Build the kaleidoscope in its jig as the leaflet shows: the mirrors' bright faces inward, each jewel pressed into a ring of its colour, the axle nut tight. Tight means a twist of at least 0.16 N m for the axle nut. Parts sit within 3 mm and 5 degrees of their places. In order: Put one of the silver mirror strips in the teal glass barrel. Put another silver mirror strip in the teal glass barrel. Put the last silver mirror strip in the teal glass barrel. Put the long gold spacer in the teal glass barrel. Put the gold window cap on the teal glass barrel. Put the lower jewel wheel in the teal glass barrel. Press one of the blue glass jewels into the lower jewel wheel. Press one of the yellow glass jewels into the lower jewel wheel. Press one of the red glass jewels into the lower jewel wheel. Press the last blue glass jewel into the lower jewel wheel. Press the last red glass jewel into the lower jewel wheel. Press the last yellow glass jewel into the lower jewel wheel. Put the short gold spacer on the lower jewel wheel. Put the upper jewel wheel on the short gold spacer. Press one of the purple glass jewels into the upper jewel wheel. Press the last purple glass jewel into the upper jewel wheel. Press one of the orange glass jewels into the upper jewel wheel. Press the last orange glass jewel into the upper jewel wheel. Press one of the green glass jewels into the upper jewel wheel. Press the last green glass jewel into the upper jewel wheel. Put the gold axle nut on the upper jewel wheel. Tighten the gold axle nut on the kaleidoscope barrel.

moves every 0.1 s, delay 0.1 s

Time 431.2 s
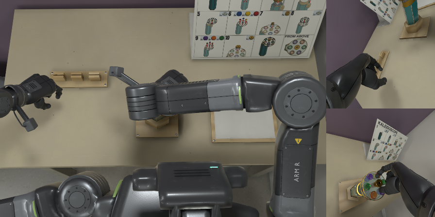C573 R507717328501600500565499576007t499532625i531563626m506544570r490541562l479541556e566650300 L418741330499600499434499425013t515473625i515433625m507456574r490460566l479461560e381702240

Rt509511499i493489497
Rt510507500i495493498
hold
Rt511506499i495494497
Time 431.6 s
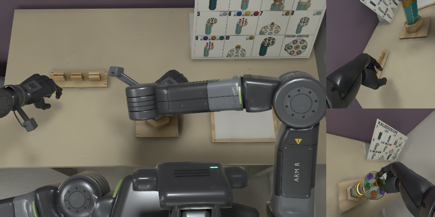C573 R507717328501600500565499576000t501536625i527558626m506544570r490541562l479541556e566650300 L418741330499600499434499425013t515473625i515433625m507456574r490460566l479461560e381702240

Rt511507498i494494497
Rt512507497i493494497
Rt512509497i494493497
Rt512510497i495492497
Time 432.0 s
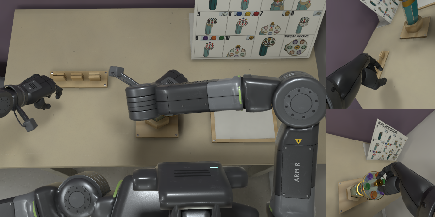C573 R507717328501600500565499576006t506532625i522562626m506544570r490541562l479541556e566650300 L418741330499600499434499425013t515473625i515433625m507456574r490460566l479461560e381702240

Ri496491497
Rt508512496
Rt503499499i498503500
Rt501496499i499506500
